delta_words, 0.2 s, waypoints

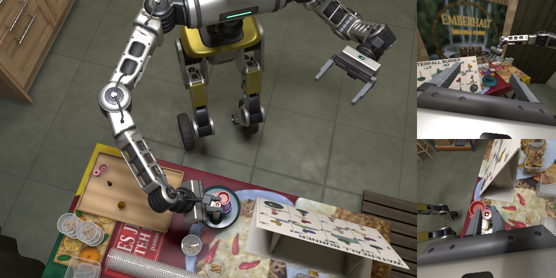R 29 1126 250, 68 72 8, 12 0 -99, 20. L 359 942 535, -68 13 -73, -71 13 69, 110. Camera 2070, 0 93 38, 100 0 0

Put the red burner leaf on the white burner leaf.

R down 22 tipaway 0 close 20 L right 0
